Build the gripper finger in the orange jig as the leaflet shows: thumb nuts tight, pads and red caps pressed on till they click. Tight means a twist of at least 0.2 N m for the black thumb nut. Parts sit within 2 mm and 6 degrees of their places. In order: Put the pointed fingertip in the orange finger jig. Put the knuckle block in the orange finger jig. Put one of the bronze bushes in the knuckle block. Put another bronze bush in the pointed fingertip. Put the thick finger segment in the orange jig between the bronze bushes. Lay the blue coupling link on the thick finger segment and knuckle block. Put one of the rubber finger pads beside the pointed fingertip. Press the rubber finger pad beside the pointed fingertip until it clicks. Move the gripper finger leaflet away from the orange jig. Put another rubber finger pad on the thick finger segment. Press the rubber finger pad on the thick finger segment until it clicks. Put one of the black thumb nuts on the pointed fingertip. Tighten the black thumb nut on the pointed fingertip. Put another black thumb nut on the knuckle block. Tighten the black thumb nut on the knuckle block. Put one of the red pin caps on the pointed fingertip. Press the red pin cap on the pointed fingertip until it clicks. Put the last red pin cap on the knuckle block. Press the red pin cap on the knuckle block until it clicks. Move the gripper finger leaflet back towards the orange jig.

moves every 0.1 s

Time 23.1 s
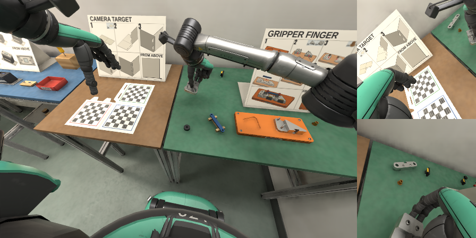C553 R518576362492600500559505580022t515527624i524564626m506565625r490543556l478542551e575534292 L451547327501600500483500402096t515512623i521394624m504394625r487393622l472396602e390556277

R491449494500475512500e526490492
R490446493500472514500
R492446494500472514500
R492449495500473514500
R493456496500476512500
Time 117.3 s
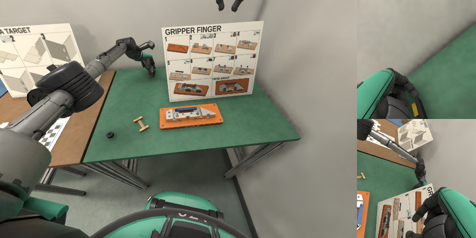C553 R534517356500600500409500542007t516531625i515563625m506543574r490541566l479539559e589506282 L462599418521598498488500401026t515482624i515424625m506456574r490460566l479461559e439544312

Lt500497500i500505500m500500501r500500501
Li500501500m500500501r500500501l500500501
Lt500492499i500507499m500500498r500500498l500500498
Lt501486497i501514497m500500497r500500497l501500497
Lt501484496i501516496m500500497r500500497
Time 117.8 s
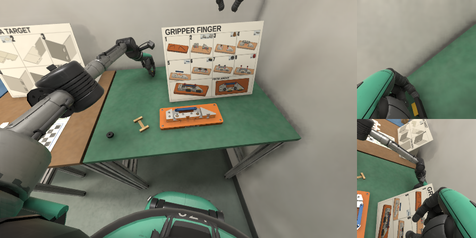C553 R534517356500600500409500542007t516531625i515563625m506543574r490541566l479539559e589506283 L462599418521598498488500401021t515479624i515428625m506457572r490460565l479461558e439544312

Lt501482496i502518496m500500497r500500497l501499497
Lm500500497r500500497
Lm500500497r500500497l500500498
L500495499t501484497i502517496m500500497r500500497l500500498
L501491499t501485497i502515496m500500497l500500498
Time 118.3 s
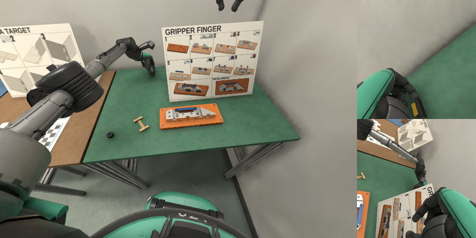C553 R534517356500600500409500542007t516531625i515563625m506543574r490541566l479539559e589506282 L462599418521598498488500401020t515478624i515429625m506457568r490460560l479460555e438544312

L500488500t501486498i502514497m500500497r500499497l500499498
L501488500t501488498i502512498m500500497l500499498
L500489500m500499498l500499498
L500490500t500489498i501511498m500499498r499499498
L500493499t501490498i501509498l500499499
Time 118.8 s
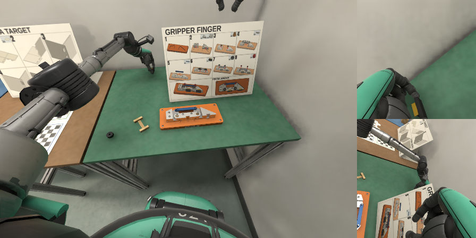C553 R534517356500600500409500542007t516531625i515563625m506543574r490541566l479539559e589506283 L462593418521598498488500401021t515479624i515429626m506456564r490459557l478459552e436542312

Lt501492498i501508498m500499499r499499499
Lt501493499i501507499r500499500
L500500500t501492499i501508499m500500501
Lt500488498i501512498
Lt501486497i502513497r500499500
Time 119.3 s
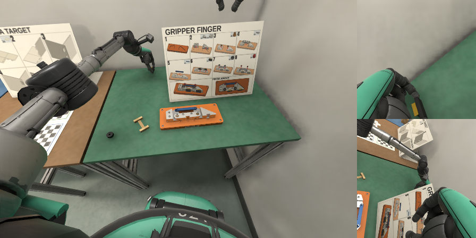C553 R534517356500600500409500542007t516531625i515563625m506543574r490541566l479539559e589506282 L463593418521598498488500401022t515479624i515428626m506455563r490458556l478458551e436542312

Lt500488498i501512497m500500499
L500494499t501490498i501510498
L500484498e490492499
L502478491500501500500r500500499e476493494
L505482478500502500500e459498489
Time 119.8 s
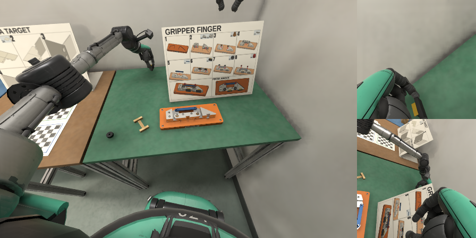C553 R534517356500600500409500542007t516531625i515563625m506543574r490541566l479539559e589506282 L463588417521598498488500401022t515479624i515429625m506455563r490457556l478458551e431540311

L507488467500503499500
L508495457500504499500
L510497450500505500500
L512500444499506500500
L514499443499508500500
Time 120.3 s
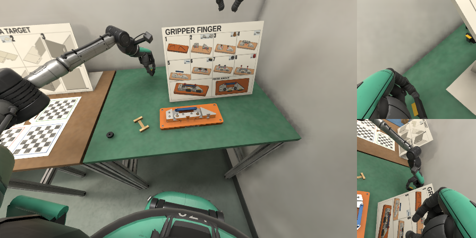C553 R534517356500600500409500542007t516531625i515563625m506543574r490541566l479539559e589506282 L467585395520598497481501402022t515479624i515429625m506455563r490457556l478458551e408542300

L516498444499511499500e470497477
L518497445499514499500
L520496445499517499500
L520498444498519500500
L521498445498520500500
